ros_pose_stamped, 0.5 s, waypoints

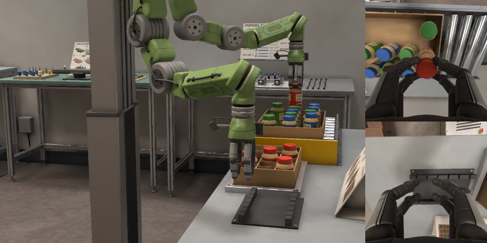R 363 -440 63, 0 -1 -100, 9 100 -1, 24, tips 19 -20 146, 18 20 146, -18 20 146, -18 -20 147. L 521 471 182, 1 0 -100, 10 100 1, 23, tips 19 19 146, 18 -19 146, -18 -18 146, -18 19 146. Base. Camera 454 -1881 474, -17 97 -19, 99 17 -1
right_pose: {position: {x: 0.3631, y: -0.4398, z: 0.0626}, orientation: {x: 0.046, y: 0.999, z: -0.003, w: 0.002}}
right_gripper: {position: 0.0237}
right_thumb: {thumb_x: 0.0185, thumb_y: -0.0199, thumb_z: 0.1464}
right_index: {index_x: 0.0184, index_y: 0.0199, index_z: 0.1462}
right_middle: {middle_x: -0.0184, middle_y: 0.0195, middle_z: 0.1462}
right_ring: {ring_x: -0.0184, ring_y: -0.0203, ring_z: 0.1466}
left_pose: {position: {x: 0.5213, y: 0.4706, z: 0.1815}, orientation: {x: 0.050, y: 0.999, z: 0.002, w: 0.005}}
left_gripper: {position: 0.0227}
left_thumb: {thumb_x: 0.0194, thumb_y: 0.0195, thumb_z: 0.1457}
left_index: {index_x: 0.0184, index_y: -0.0193, index_z: 0.1462}
left_middle: {middle_x: -0.0184, middle_y: -0.0178, middle_z: 0.1461}
left_ring: {ring_x: -0.0184, ring_y: 0.0192, ring_z: 0.1460}
base: {forward: 0.0000, left: 0.0000, turn_left: 0.000}

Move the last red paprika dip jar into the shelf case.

right_pose: {position: {x: 0.3633, y: -0.4403, z: 0.0622}, orientation: {x: 0.046, y: 0.999, z: -0.003, w: 0.001}}
right_gripper: {position: 0.0242}
right_thumb: {thumb_x: 0.0185, thumb_y: -0.0195, thumb_z: 0.1461}
right_index: {index_x: 0.0184, index_y: 0.0201, index_z: 0.1462}
right_middle: {middle_x: -0.0184, middle_y: 0.0198, middle_z: 0.1463}
right_ring: {ring_x: -0.0184, ring_y: -0.0206, ring_z: 0.1458}
left_pose: {position: {x: 0.5120, y: 0.3653, z: 0.2122}, orientation: {x: 0.050, y: 0.999, z: 0.001, w: 0.001}}
left_gripper: {position: 0.0076}
left_thumb: {thumb_x: 0.0184, thumb_y: -0.0034, thumb_z: 0.1357}
left_index: {index_x: 0.0184, index_y: 0.0156, index_z: 0.1283}
left_middle: {middle_x: -0.0184, middle_y: 0.0140, middle_z: 0.1291}
left_ring: {ring_x: -0.0184, ring_y: -0.0137, ring_z: 0.1290}
